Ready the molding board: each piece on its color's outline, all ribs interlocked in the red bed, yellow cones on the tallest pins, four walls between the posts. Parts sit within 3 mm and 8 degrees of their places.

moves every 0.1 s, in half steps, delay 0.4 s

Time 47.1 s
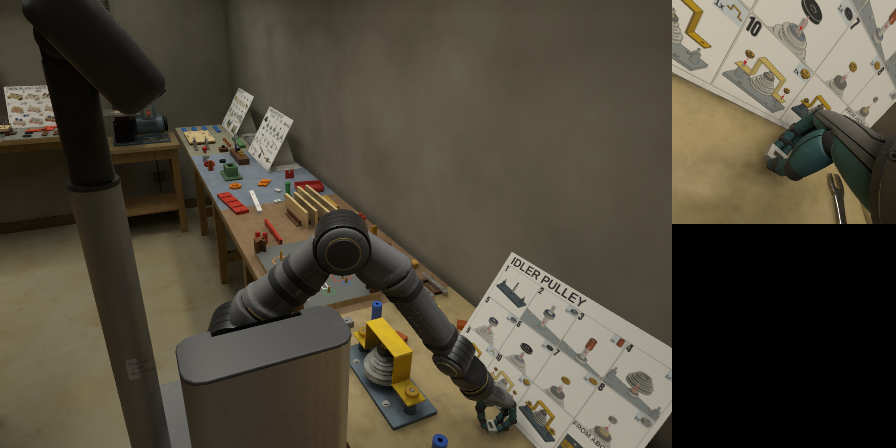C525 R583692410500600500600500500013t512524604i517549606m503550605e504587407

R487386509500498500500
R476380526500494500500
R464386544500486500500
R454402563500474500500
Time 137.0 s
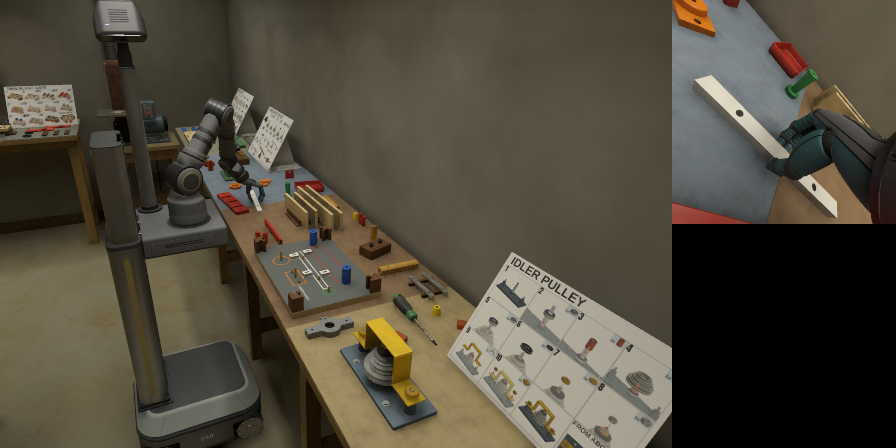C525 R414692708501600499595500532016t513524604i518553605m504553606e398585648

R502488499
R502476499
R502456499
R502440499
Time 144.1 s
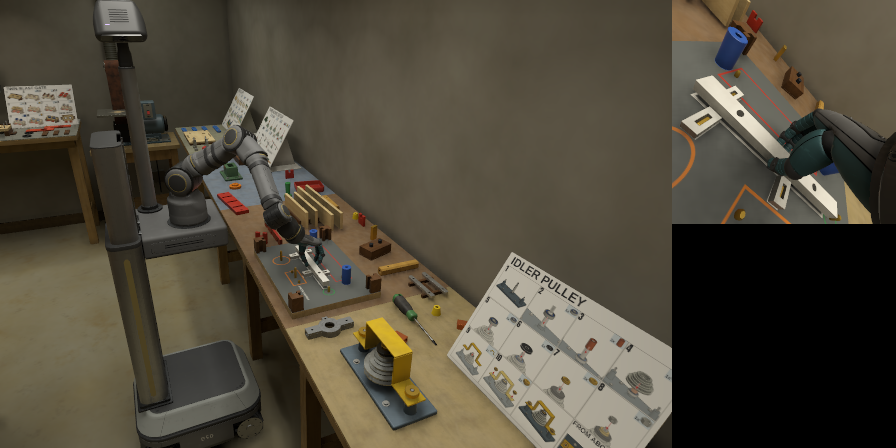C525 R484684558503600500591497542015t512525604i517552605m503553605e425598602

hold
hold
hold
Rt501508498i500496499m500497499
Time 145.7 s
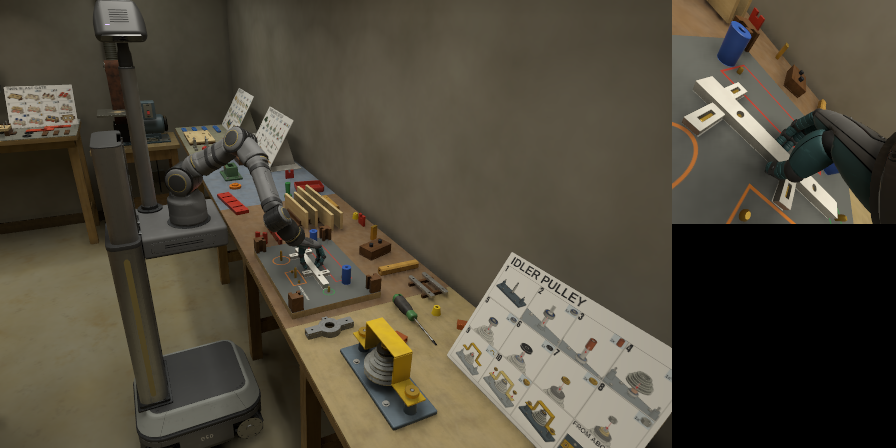C525 R484686559504600500591497542029t512518605i517559605m503560606e425599602

R500492500
R500482500
R500468500
R500456500
R500452500
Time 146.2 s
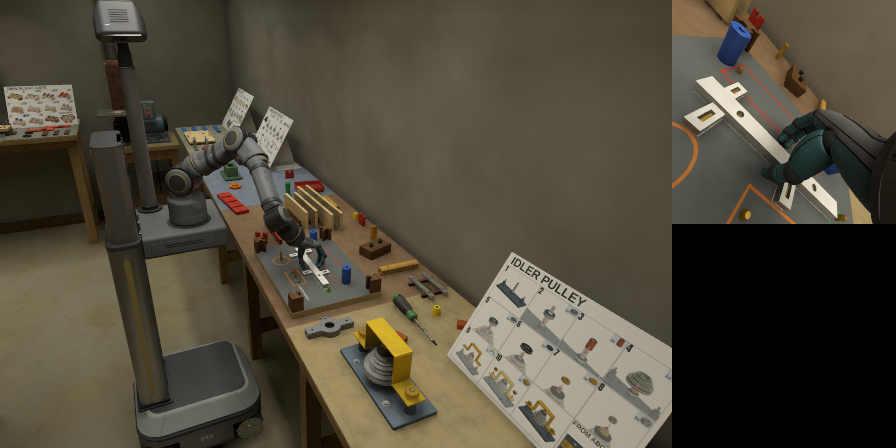C525 R484686559504600500591497542037t513514605i517564605m503564606e425599602

R500454500
R500468500
hold
hold
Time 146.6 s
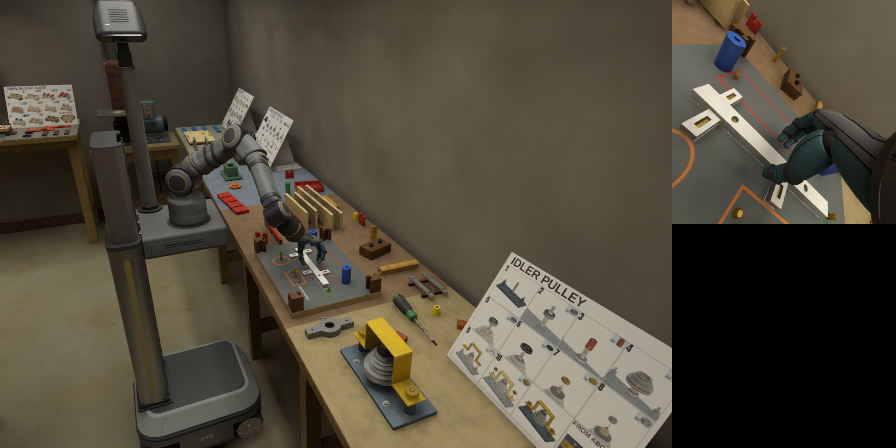C525 R484681558504600500591497542037t513514605i517564605m503564606e424597602

hold
hold
R500482507500498500500i500501500m500501500
R497464517t500499500i500502500m500502500
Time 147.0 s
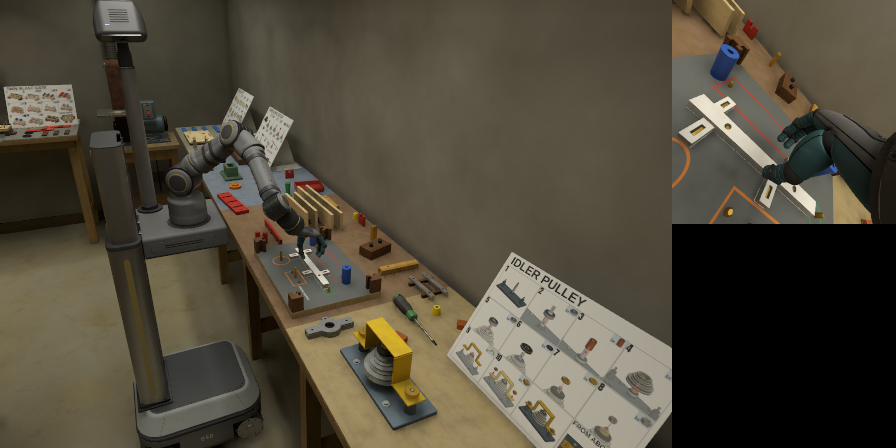C525 R483677558504600500591497542037t513514605i517564605m503564606e422594603

R493440532
R486430551500498500500t500498500e462452543
R477430576t500498500i500502500m500502500
R470440598501496502500t500498500
R463458615t500498500i500502500
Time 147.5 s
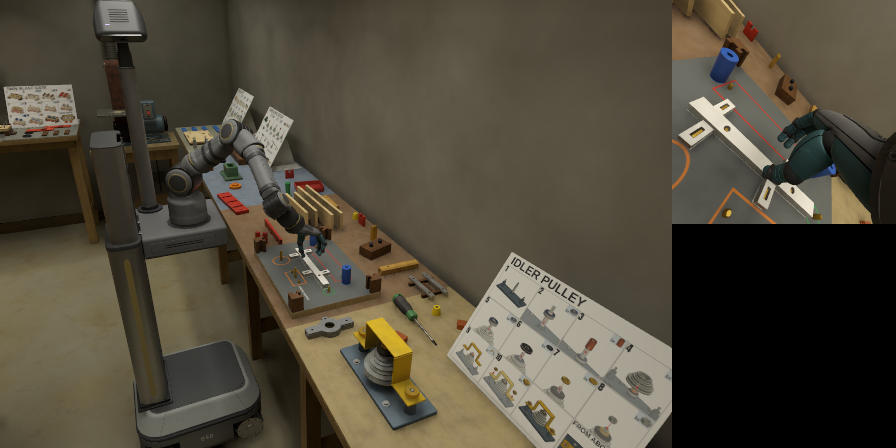C525 R483674559504600500590497543038t513514605i517564605m503565606e421593604

R458474623501496502500t500498500i500502500m500502500
R456488627t500498500i500502500
R456494630499496503500t500498500i500502500
R456498630t500498500i500502500m500502500
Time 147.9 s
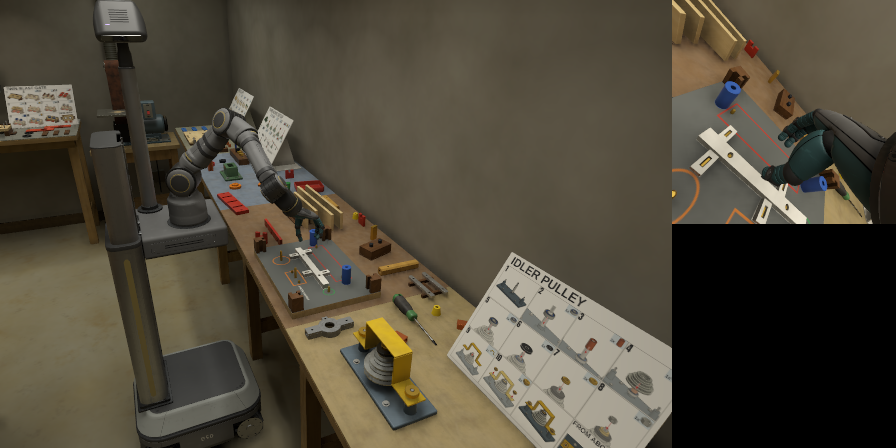C525 R481664569504600500590496544042t512512605i518567605m503567606e414585611

R456498630499496503500t500498500i500502500
R456498630501496502500t500498500i500502500m500502500
R456498630t500498500i500502500m500502500
R456498630501496502500t500498500i500502500m500502500
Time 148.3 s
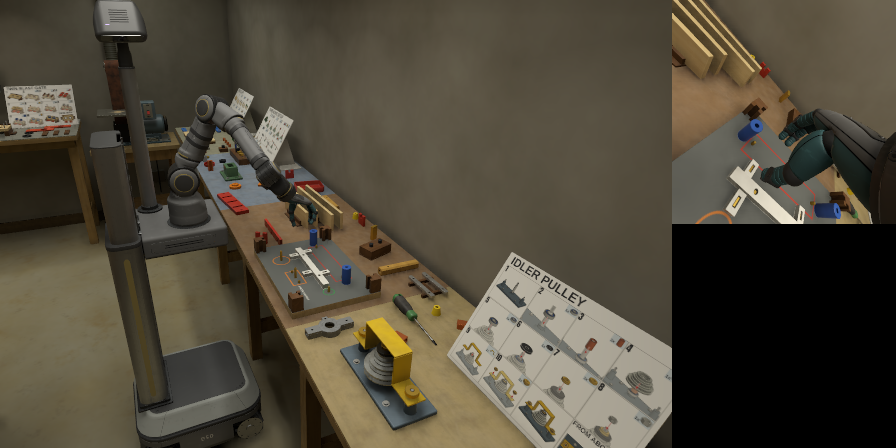C525 R474661588504600500589497545045t512510605i518569605m503568606e399575617

R456498630t500497500i500502500m500503500
R456498630500496500500i500502500
R456498630t500497500i500502500m500503500
R453498629500496500500i500502500
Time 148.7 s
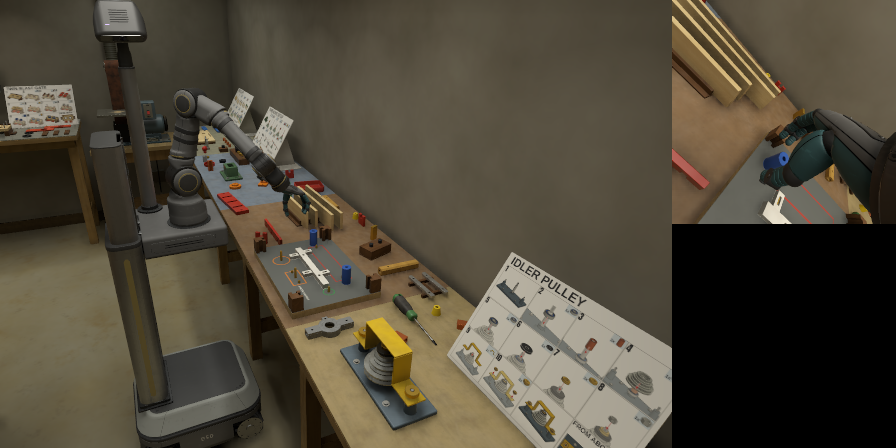C525 R467661608503600500589498546050t512508605i518571605m503570606e383570615

R449496627t501498500i500502500m501502500
R442496624501496502500i500502500
R437496621t500498500i500502500m500502500
R429498616
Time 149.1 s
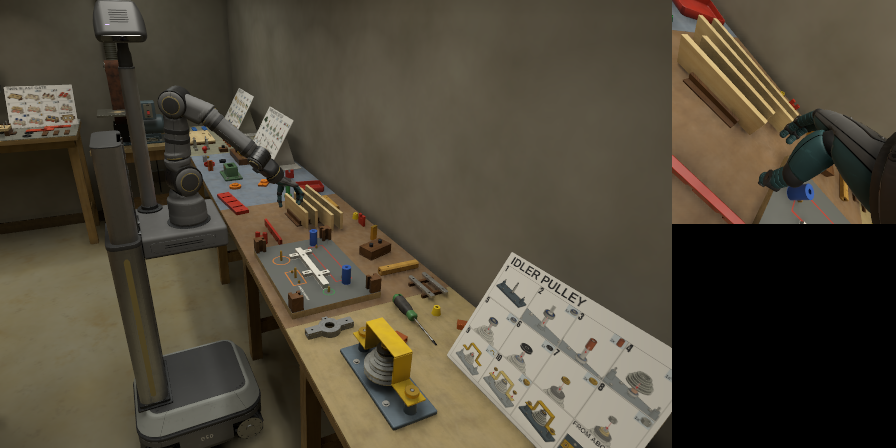C525 R460661626502600500588498548054t512506605i518573605m503573606e374569609

R424500612501498502500t500497500i500502500m500502500
R418502610
R414504608501496502500t500497500i500502500m500502500
R410504605i500502500
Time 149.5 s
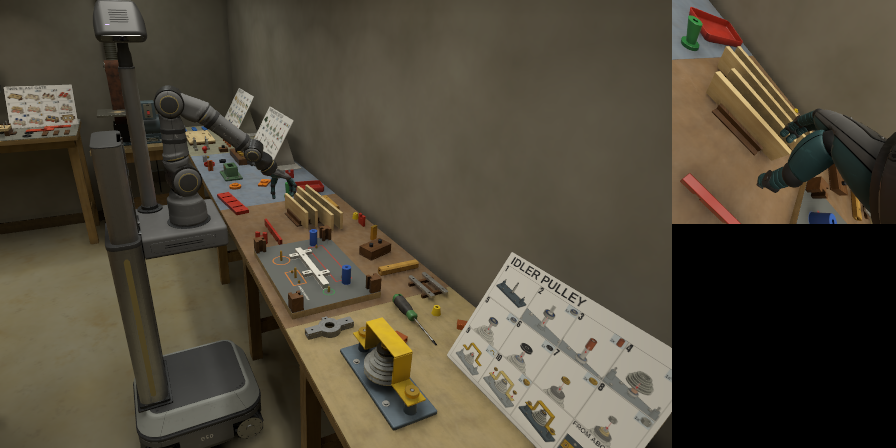C525 R451660648502600499587499550058t513504605i518575605m504575606e369569611

R409506604501496502500t500498500i500502500m500503500
R407506602i500502500
R407506602501496502500t500498500i500502500
R404508600
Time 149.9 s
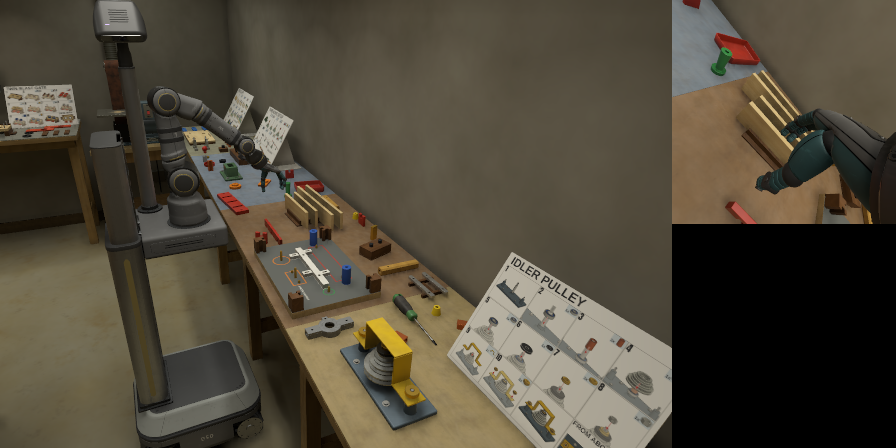C525 R439660665502600499586499550063t513501605i518577605m504577606e362570615

R406510589501496502500
R429510563
R459506535e496502508
R476504519t500499500i500502500m500502500
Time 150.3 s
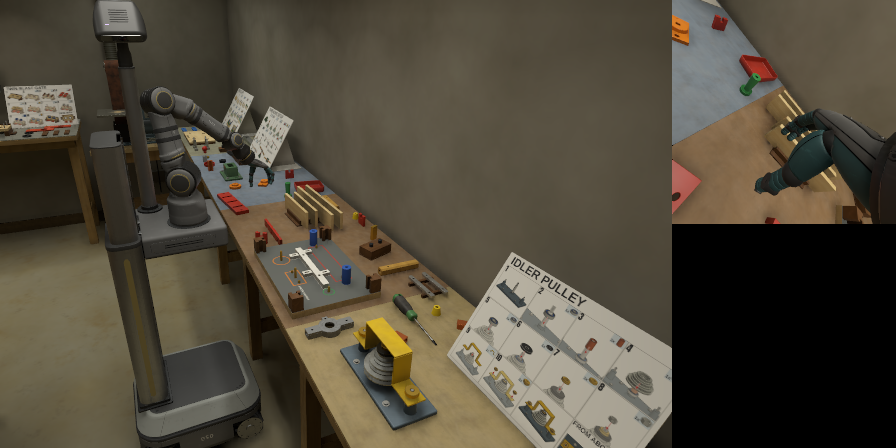C525 R424661681502600499586499552068t513499605i518579605m503580606e356571621

R459508525501498502500
R437514536i500501500e484506509
R440512533e496502505
R462508519e521492498
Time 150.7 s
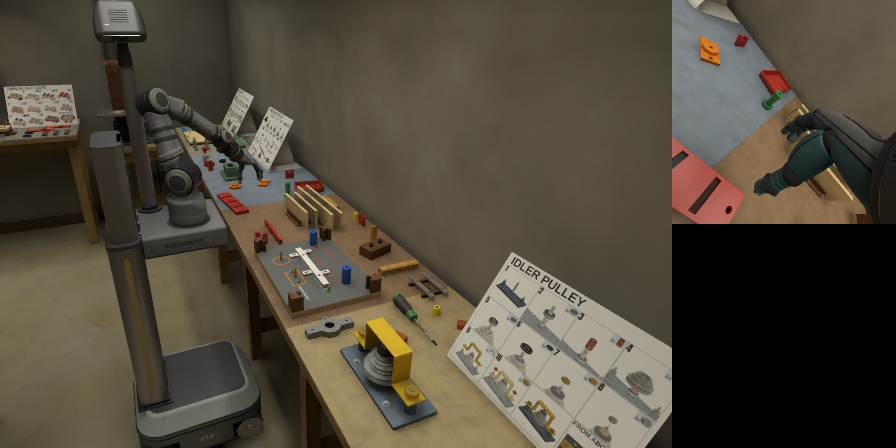C525 R413662692502600499585499553069t513498605i518580605m503580606e351573625

Re542486491
Re553482488
Re559484487
Re561486487
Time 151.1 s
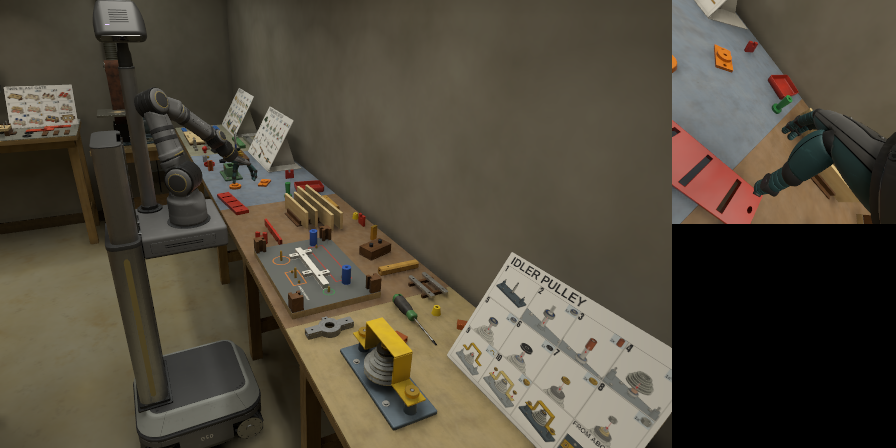C525 R404664697501600500584499554072t512497605i518582605m503582606e349574626

R503500501e561488487
Re558490489
R487510506t500499500i500501500m500501500e568494497
R457524515498498501500
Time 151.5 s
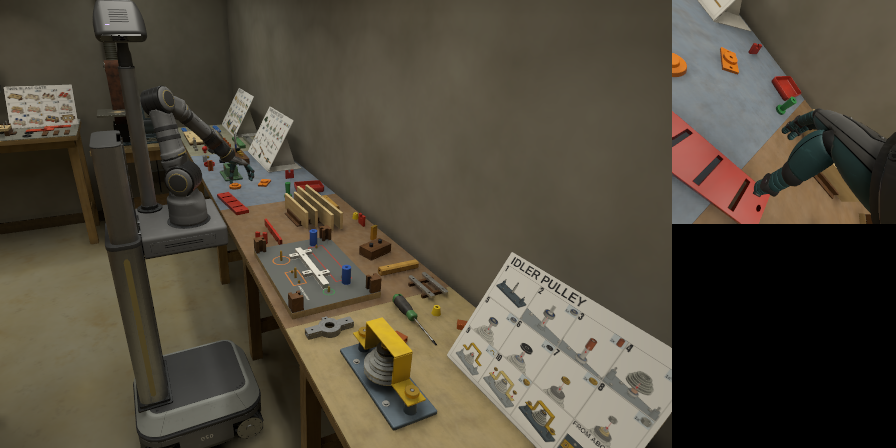C525 R402664698501600500584499554072t512497605i518582605m503582606e356571624

R438542523e632510538
R435556525501498502500
R450568522
R464576515
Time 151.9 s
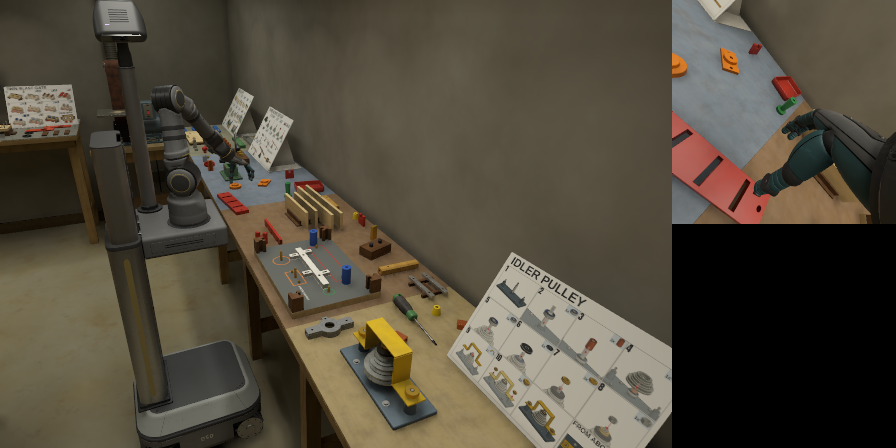C525 R402664698501600500584499554072t512497605i518582605m503582606e366569622

R477572509
R488558503
R494540502
hold
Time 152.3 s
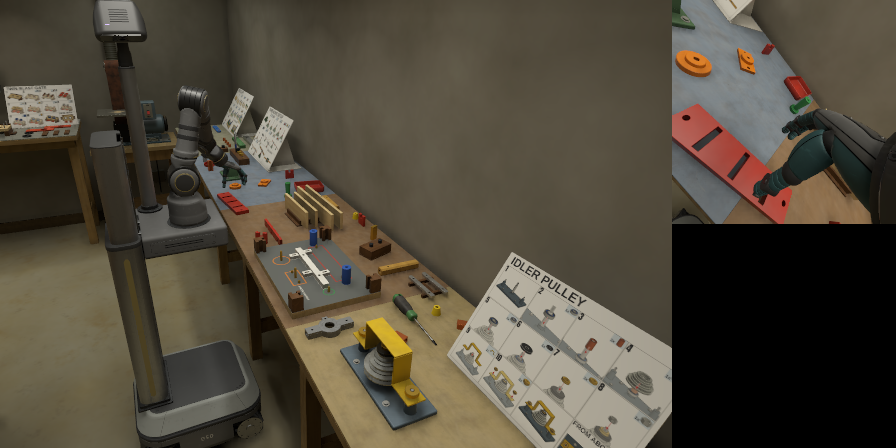C525 R393672701500600499584500554074t512496605i518583605m503582606e385572629

hold
hold
hold
hold
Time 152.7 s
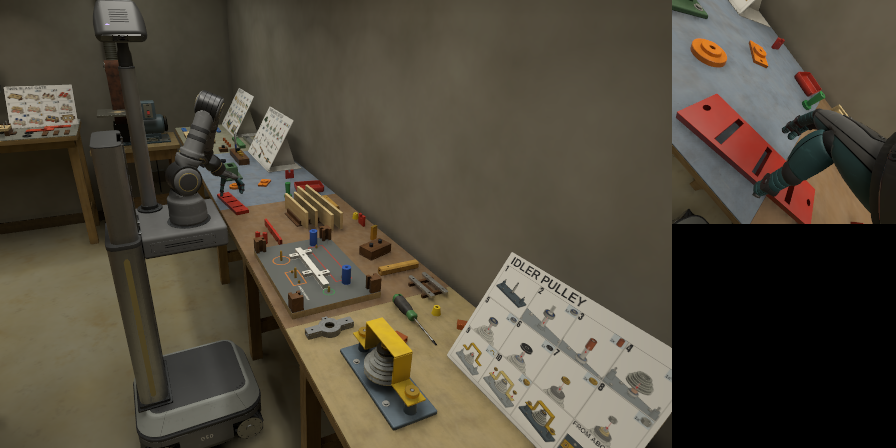C525 R390682703500600500584500555074t512496605i518583605m503582606e393577639

hold
R503498498
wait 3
R503510498
R505520497
R504528495
R505530497
R503528498
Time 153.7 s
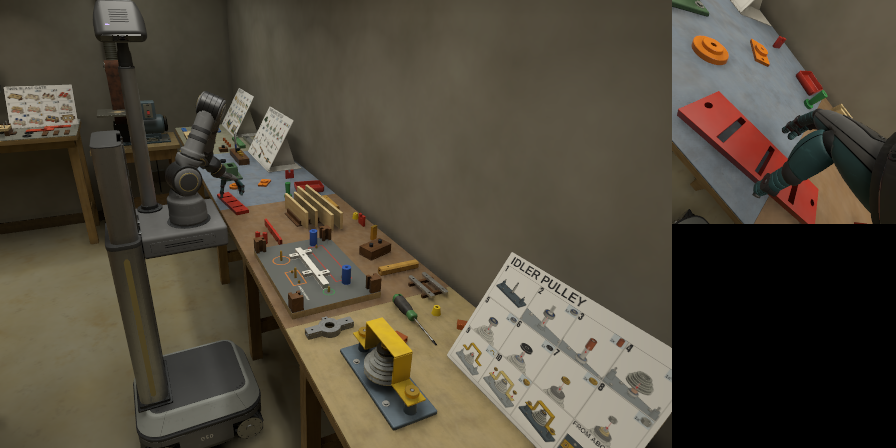C525 R390683703500600500584500555074t512496605i518583605m503582606e394578640

R503526498
R503524498
R502522499
hold
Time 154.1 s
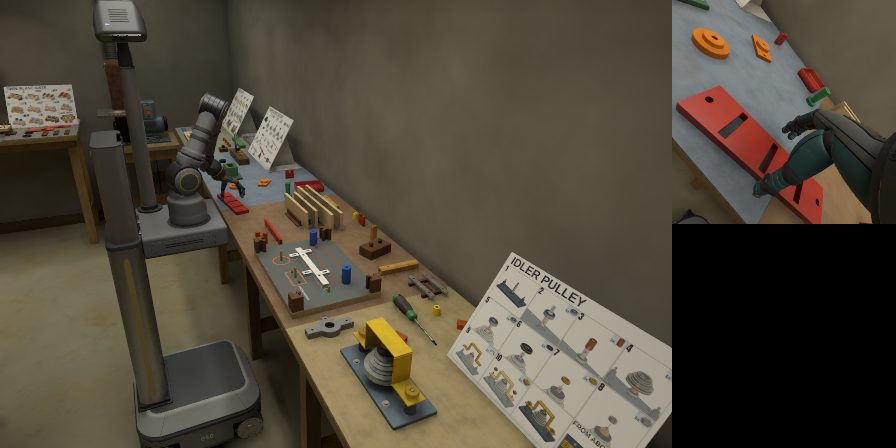C525 R390686702500600500584500555074t512496605i518583605m503582606e396580642

hold
R502502499
Rt500502500i500498500m500498500
Rt500504500i500496500m500496500
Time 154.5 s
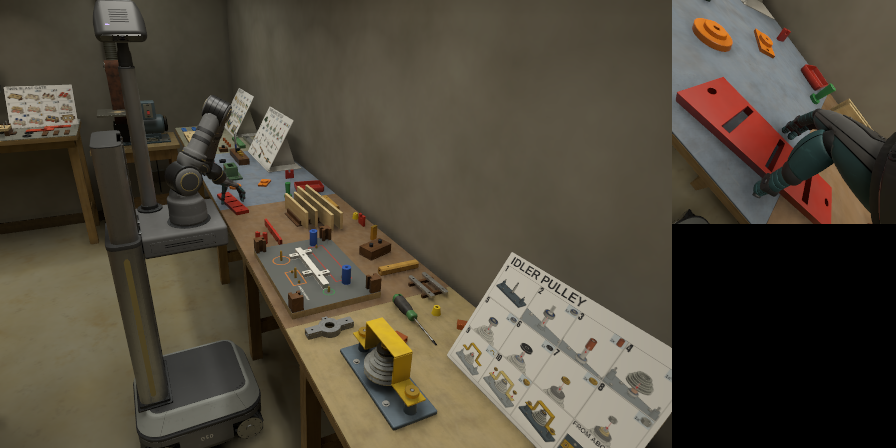C525 R390691702500600500584500554074t512496605i518583605m503582606e398583645

Ri500496500
Rt500503500i500496500m500496500
Rt500503500i500496500m500496500
Rt500503500i500496500m500496500
Rt500503500i500496500m500496500
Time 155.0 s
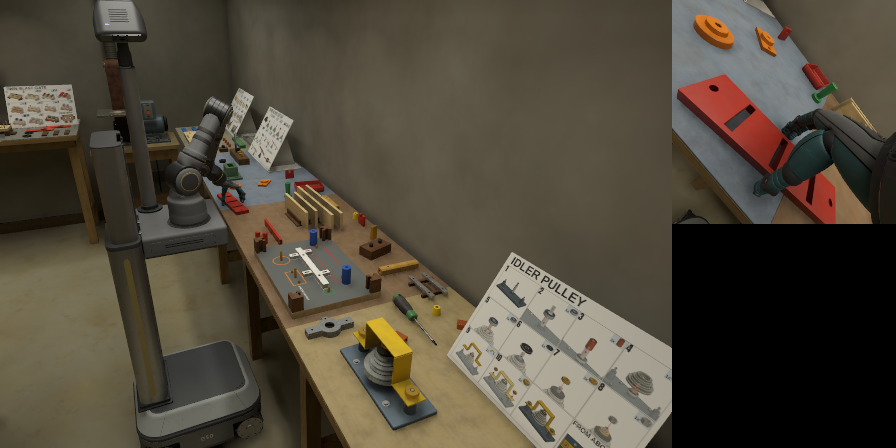C525 R390692702500600500584500555071t513498605i518581606m503581606e398583646

Rt500503500i500496500m500495500
Rt500503500i500496500m500495500
Rt500503500i500496500m500495500
Rt500503500i500496500m500495500
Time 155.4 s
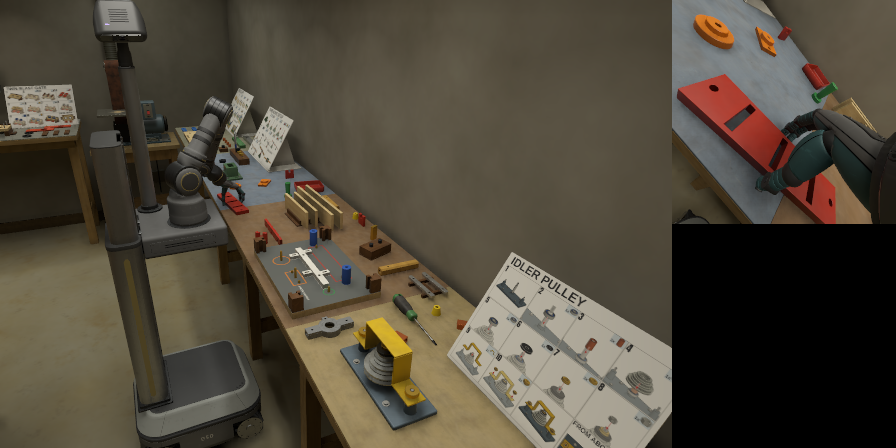C525 R390692702500600500584500555062t513501605i518576606m504576606e398583646

Rt500498500i500496500m500500499
Rt500504500i500498500m500498499
Rt500512500i500494500m500497499
Rt501519499i500491499m500494499
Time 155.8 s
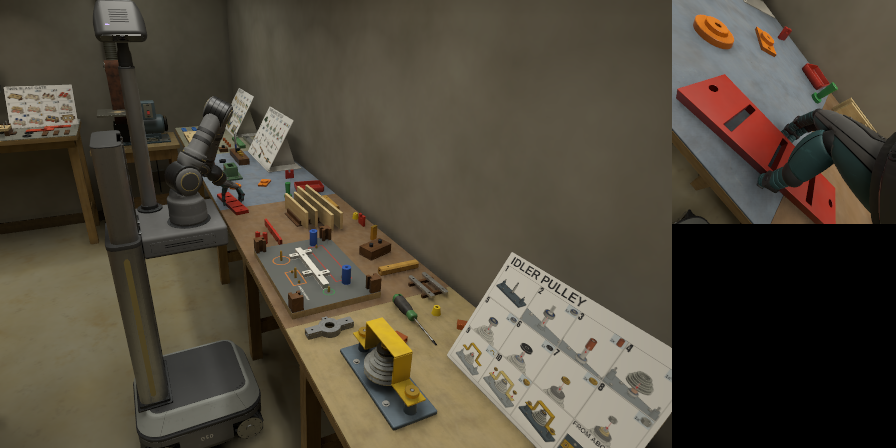C525 R390692702500600500584500555054t513504605i518571605m504571606e398583646

Rt501517499
Rt501517499i500490499m500493499
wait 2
R502488499i499490499e502496492
R504478499
R506460498
R507446500
R508428502
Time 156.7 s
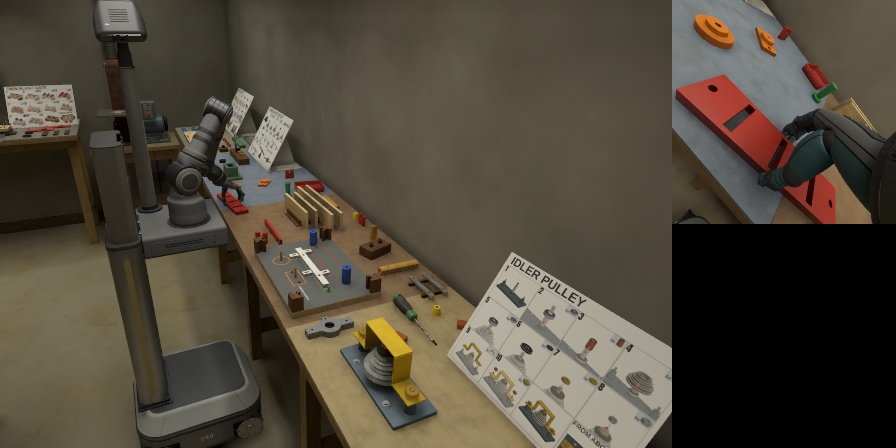C525 R390692702500600500584500555051t513506605i518569605m504570605e398583646

R510414500
R516398499
R524390493
R541398482497500499500
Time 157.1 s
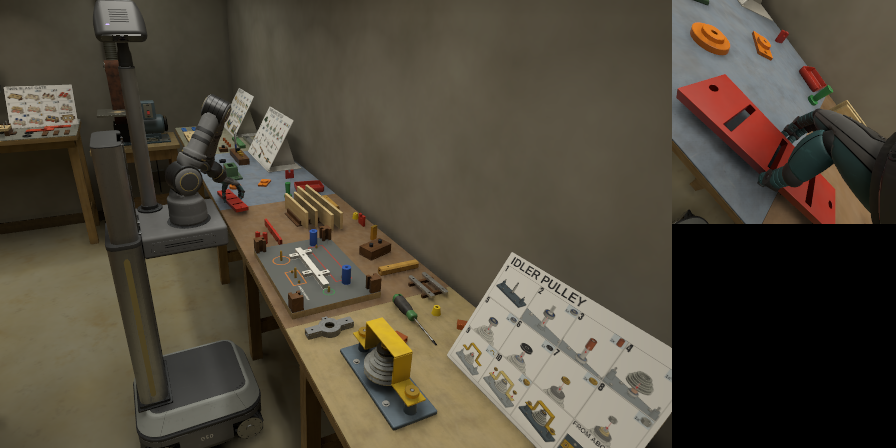C525 R391688702500600500584500554051t513506605i517569605m503570605e397581642

R558410472e321478426
R579430460499502498500
R597446453
R610460444504502499500
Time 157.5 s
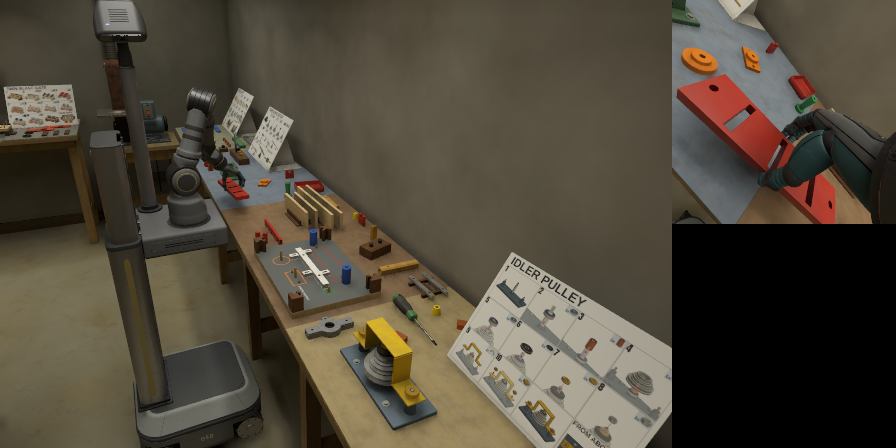C525 R393673702500600500584500554051t513506605i517569605m503569605e386572630

R617470434503502501500
R620478430502504499500
R619480426
R616484421499504498500
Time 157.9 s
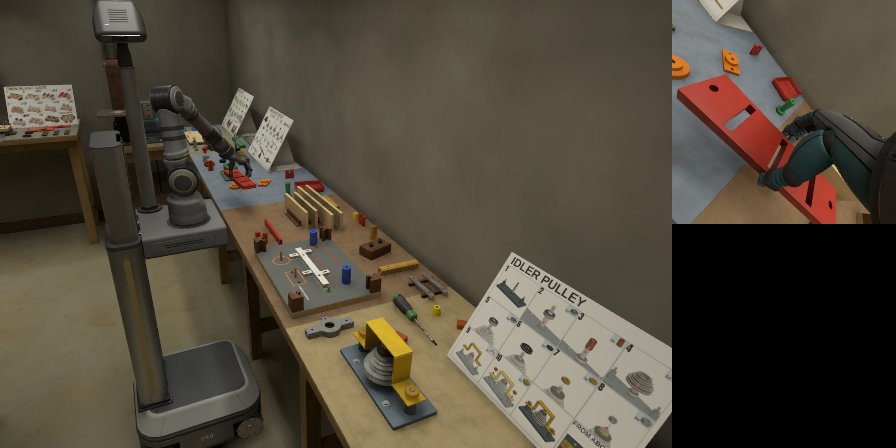C525 R403661697500600499584500554051t513506605i517569605m503569605e363570620

R611486414
R607490408500504500500
R600494402
R596494396
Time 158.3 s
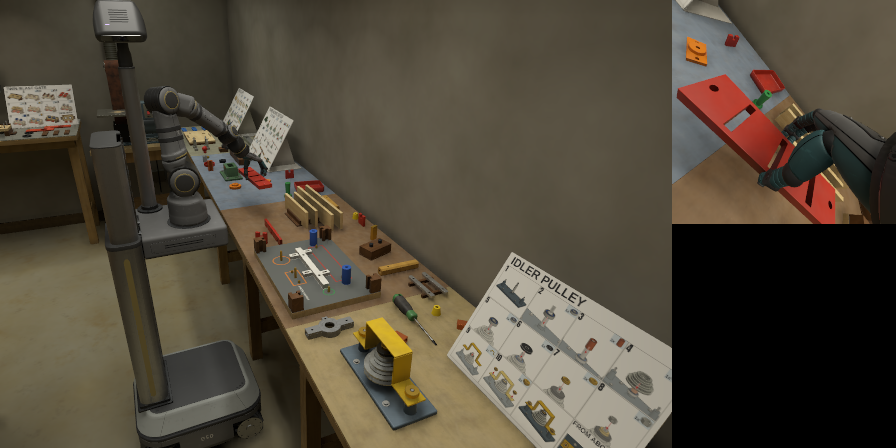C525 R419657689500600500585500553051t513506605i517569605m503569605e362570617

R591494392499504498500t500517498i500490499
R589494389
R587494390
R584494389499502498500
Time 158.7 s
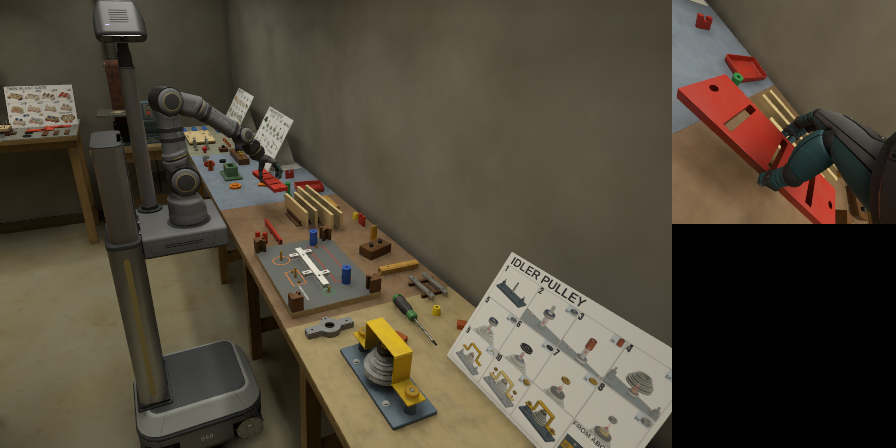C525 R438655674500600501586500551051t513506605i517569605m503569605e366569614

R583496388497504499500
R579496385
R577498382
R572500378499502498500
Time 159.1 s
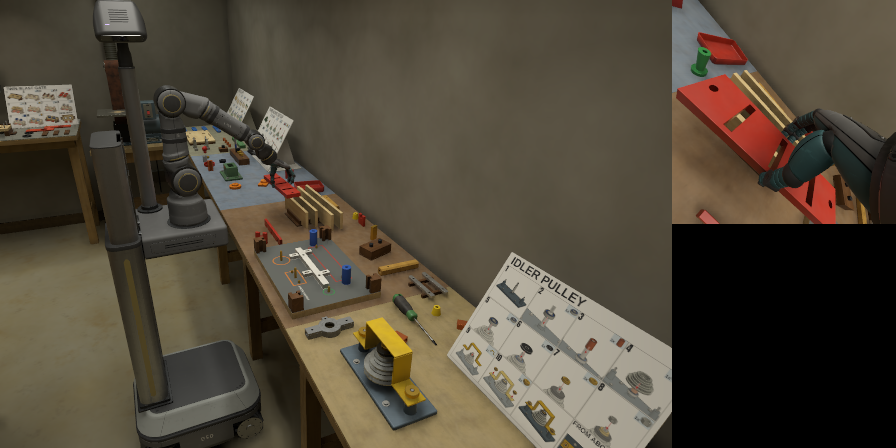C525 R452654658500600501587500550051t513506605i518569605m503570605e370569612

R568500376
R564500374499504498500
R561500373
R560500372500504500500
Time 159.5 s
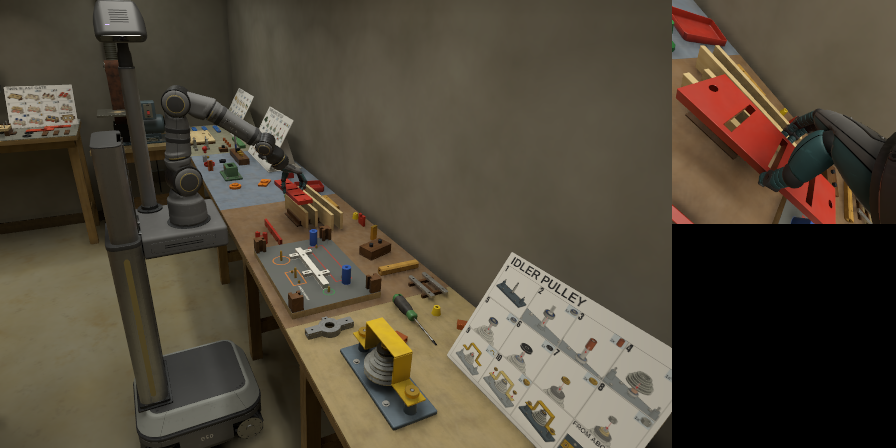C525 R464654640500600500588500548051t513506605i518569605m503570605e375569613

R560502372
R560502374500504500500
R560502374
R558502376499504498500
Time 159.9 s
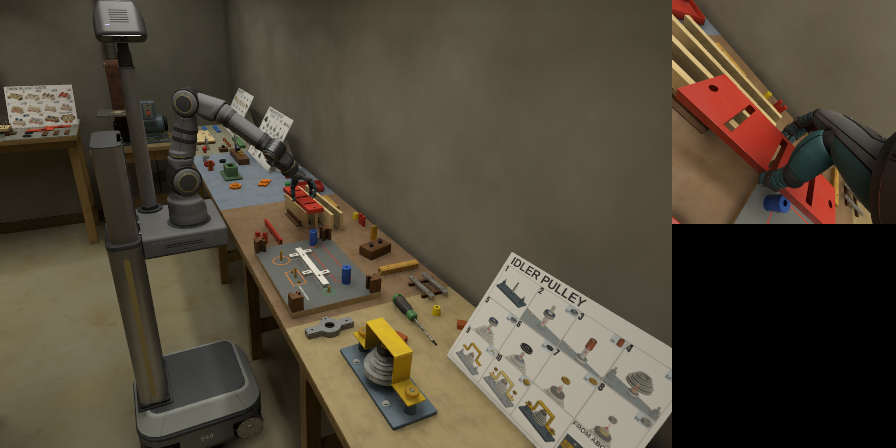C525 R473654623500600500588500547051t513506605i518569605m503570605e384570616

R555502378
R551504387
R546508398500502500500
R541514414500504500500
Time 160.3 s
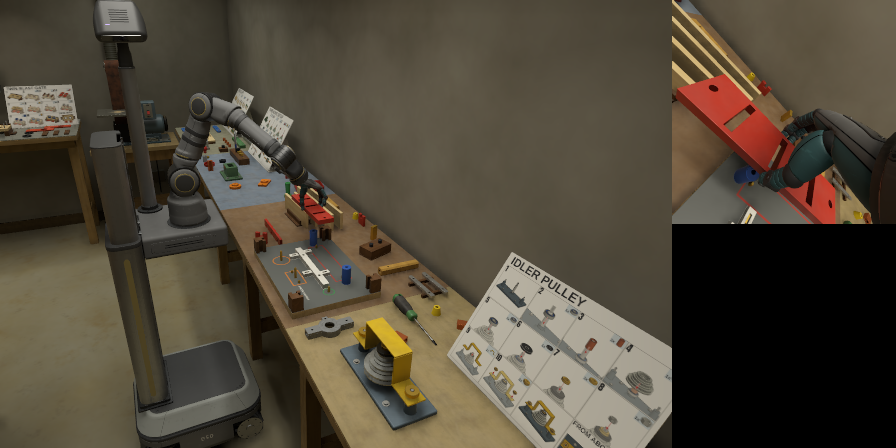C525 R483654601500600500589500545051t512506605i518569605m503570605e398574618

R534522429
R528526445
R519532458
R516534470
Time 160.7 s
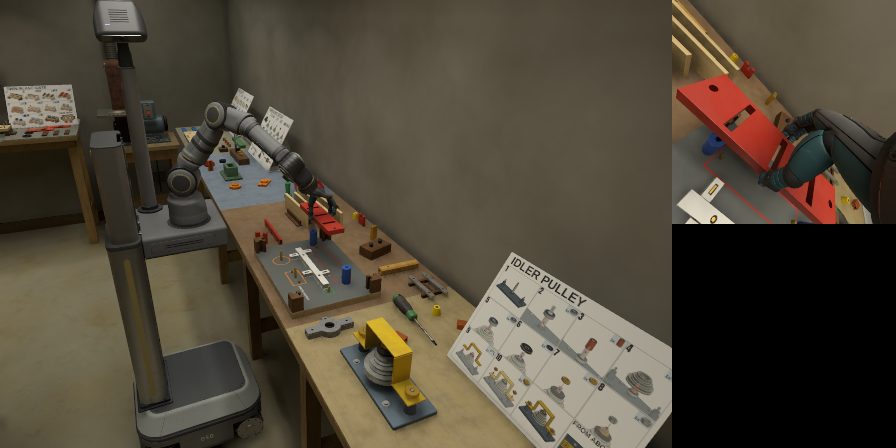C525 R491654585500600500590500544051t512506605i518569605m503570605e410582613

R511538478
R507542485
R505544489
R503540493
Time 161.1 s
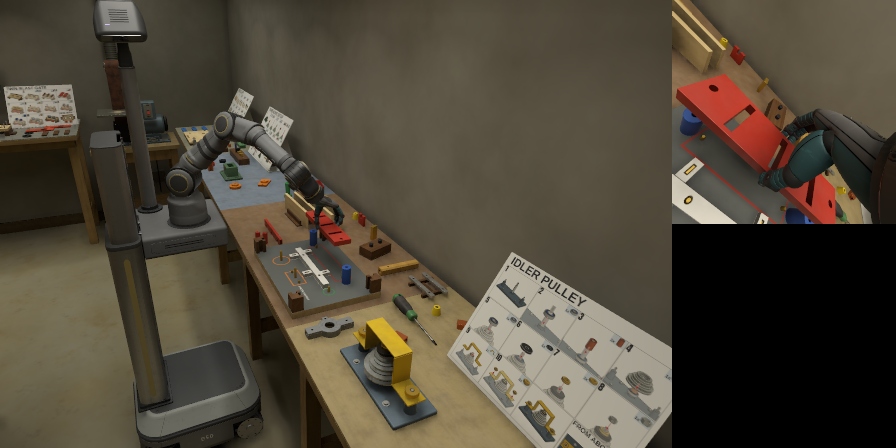C525 R497658573499600500590500543051t512506605i518569605m503570605e417588608

R502534496
R501522497
R500512500
hold
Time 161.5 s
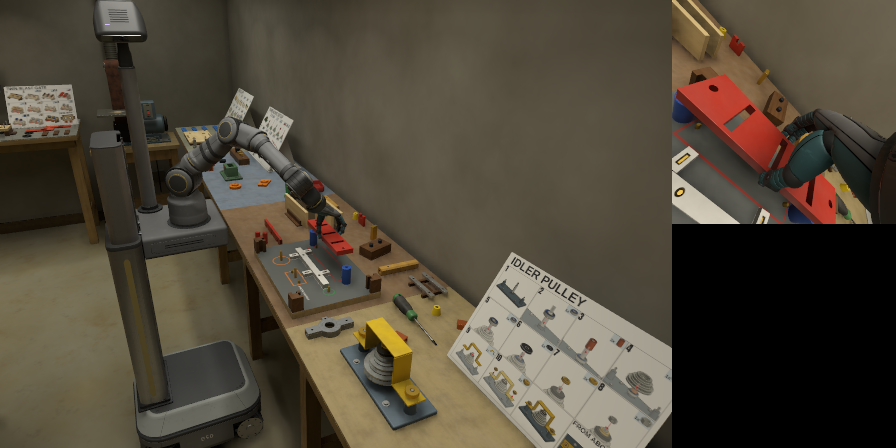C525 R498665570500600500590500543051t512506605i518569605m503570605e420592605

hold
hold
hold
hold
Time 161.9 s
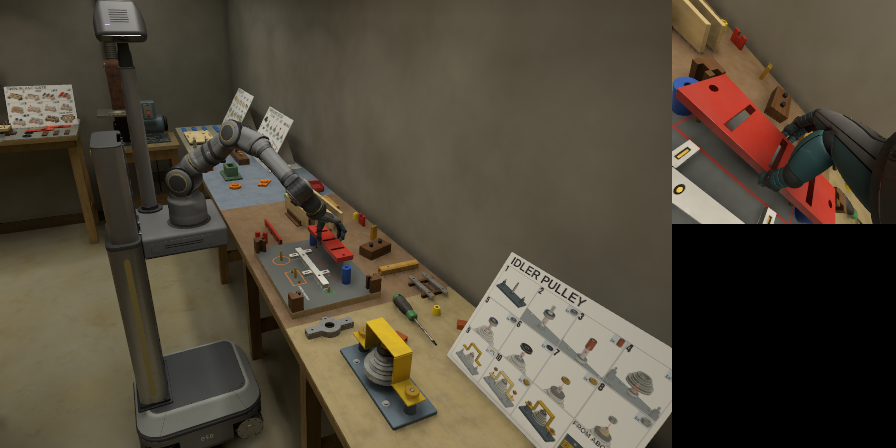C525 R498669569500600500590500543051t512506605i518569605m503570605e422594604

hold
R498500501
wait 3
R501506502499500498500
R501512502
R501522502e508508504
R500528500
R500532500
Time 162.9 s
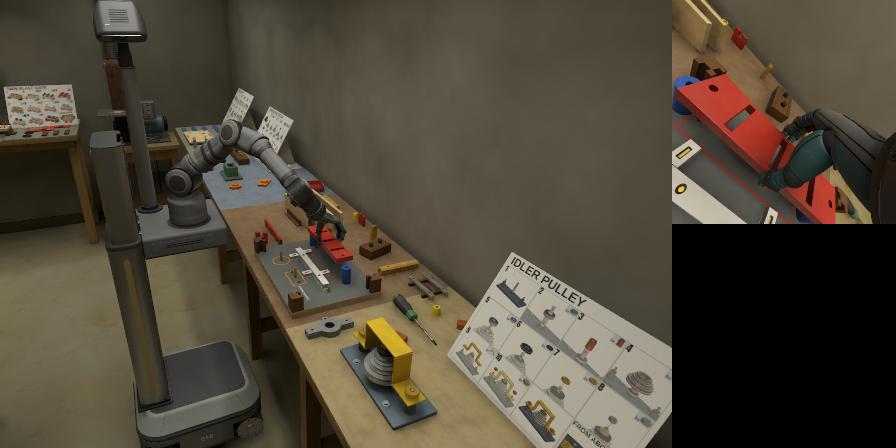C525 R498670570500600500590500543051t512506605i518569605m503570605e422594604

R500536500
R500536500
R498536501
R498532501
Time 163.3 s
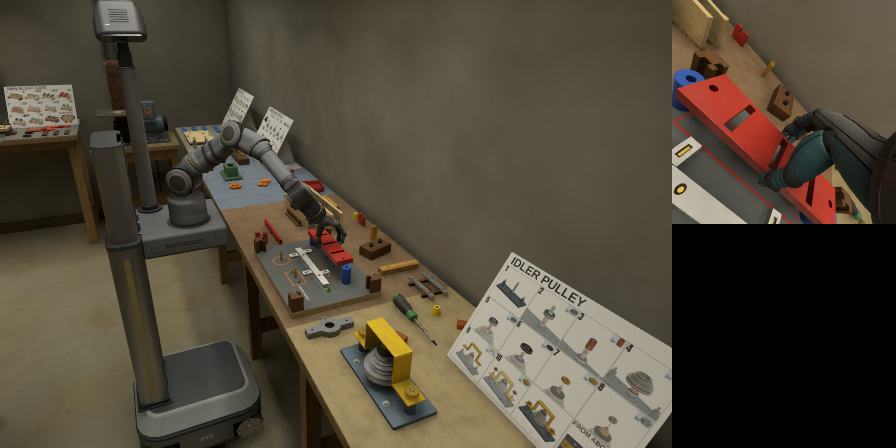C525 R498673570501600500590500543051t512506605i518569605m503570605e422595604

R500528500
R500518500
hold
hold
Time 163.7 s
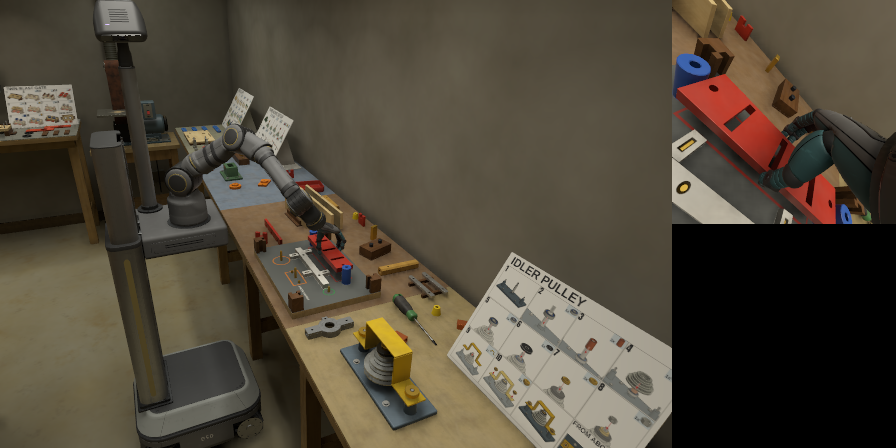C525 R498679570501600500590500543051t512506605i518569605m503570605e424597604

hold
hold
R500504500
R500510500
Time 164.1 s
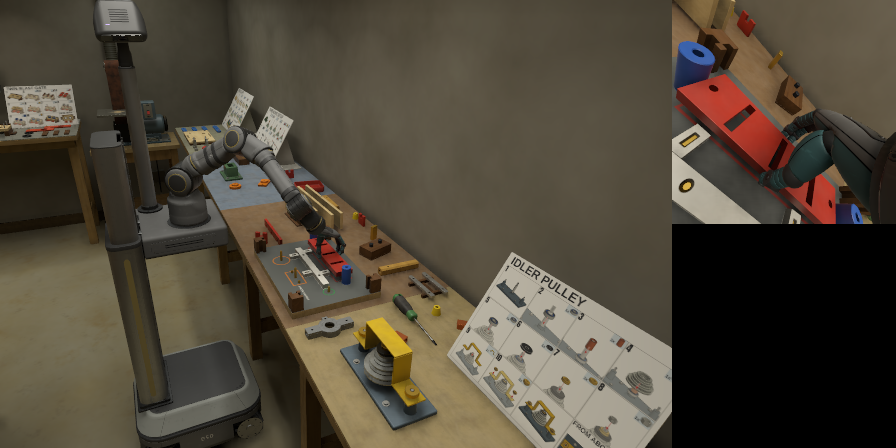C525 R498682570501600500590500543051t512506605i518569605m503570605e425598603

R500516500502502499500
R500518500
R500516500
R500516500500500500500
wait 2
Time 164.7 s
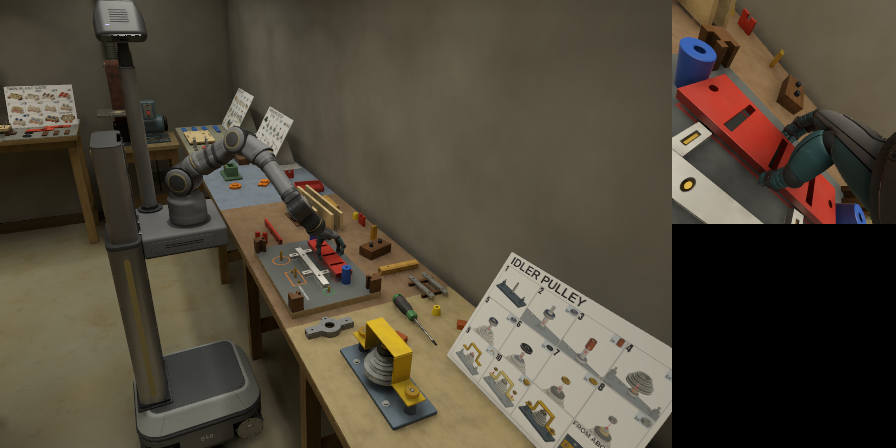C525 R498683570501600500590500543051t512506605i518569605m503570605e425599603

hold
hold
Rt500508500i500495500m500497500
Rt500499500i500499500m500499500
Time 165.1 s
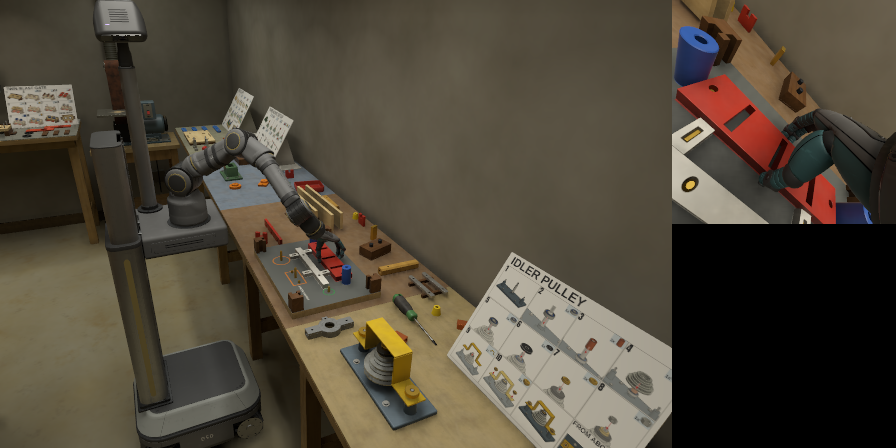C525 R498686570501600500591499542051t512506605i518569605m503570605e426600602

Ri500501500m500501500
Rt500499500i500502500m500502500
Rt500499500i500503500m500503500
Rt500498500i500503500m500503500
Rt500493500i500508500m500508500
R501500502t500495500
Rt500497500
hold
R500494500t500501500
R500484500
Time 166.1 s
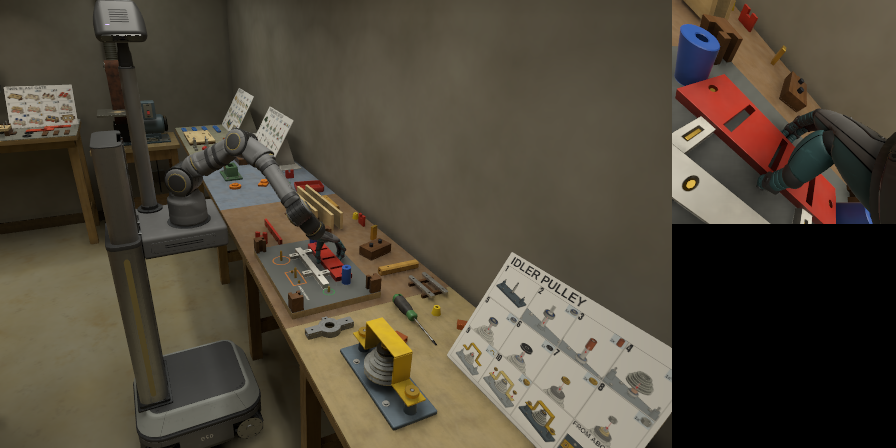C525 R498686570501600500591499542060t512502605i518574605m503574605e426600602

R500470500
R500456500
R500448500
R500444500
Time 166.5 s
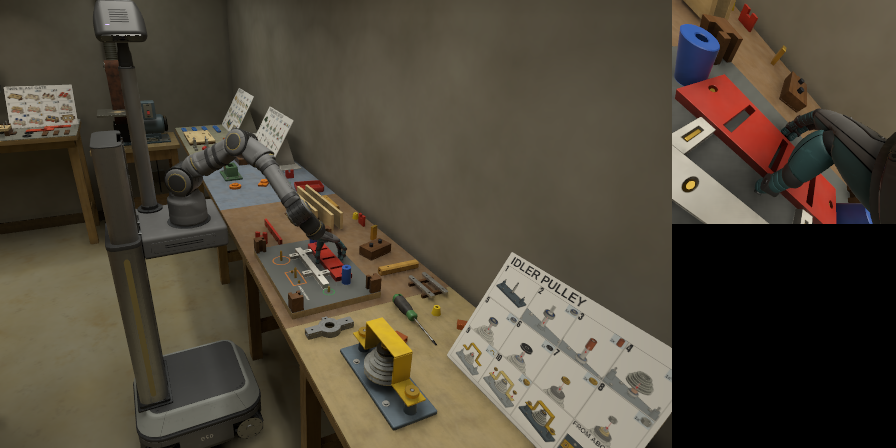C525 R498686570501600500591499542068t512499604i518579605m503579605e426600602

R500454500
hold
hold
hold
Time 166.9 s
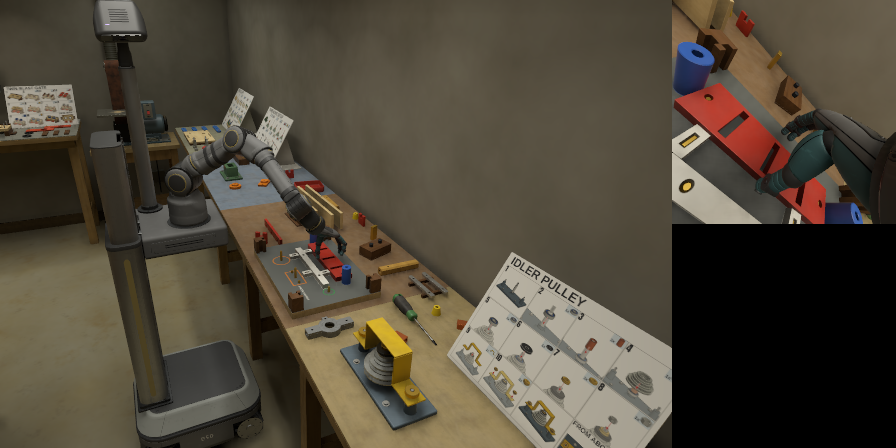C525 R498682570501600500591499542068t512499604i518579605m503579605e424597603

hold
hold
R497482507
R493462515500498500500
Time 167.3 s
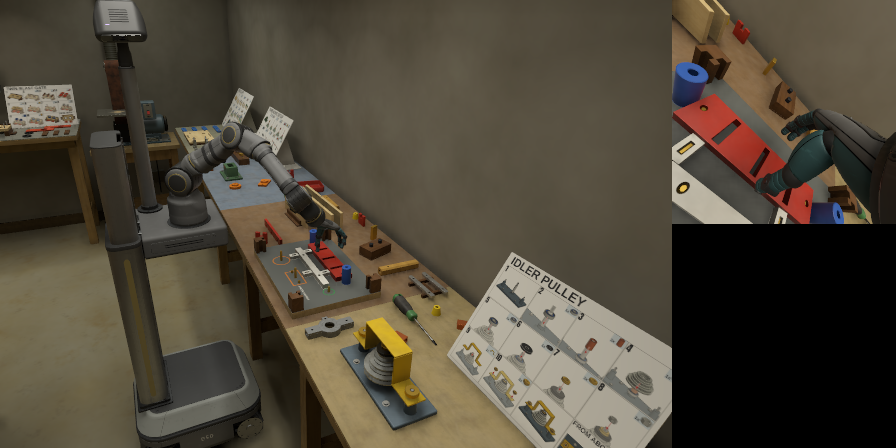C525 R498675570501600500591499542068t512499604i518579605m503579605e423595604

R488438532500496500500t500505501i500497501m500498500
R481426550t500502500i500498500e464452539
R473428577500494500500t500503500m500499500
R467440600500494500500t500507500i500496500m500498500
R462460618500494500500t500499500i500502500m500499500
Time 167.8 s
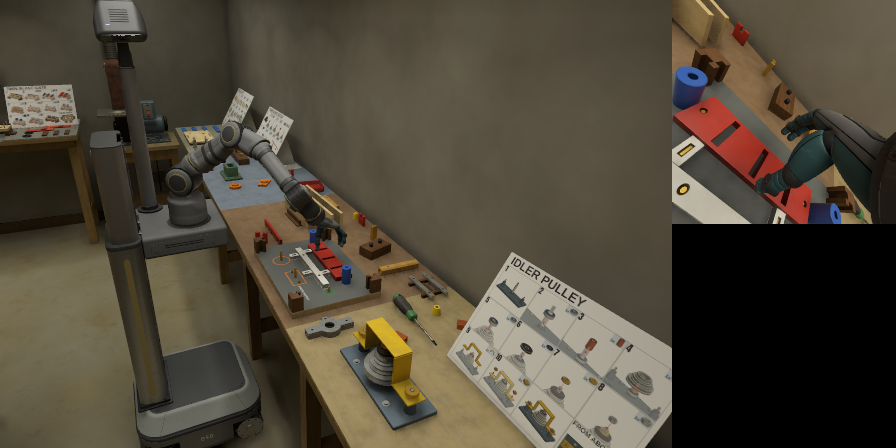C525 R498674570501600500591499542068t512499604i518579605m503579605e422594604

R459478628501494502500t500504500i500498500m500497500
R457490631501494502500t500498500i500500499m500499500
R456494634501494502500i500499500m500498500
R458496633501494502500t500501500
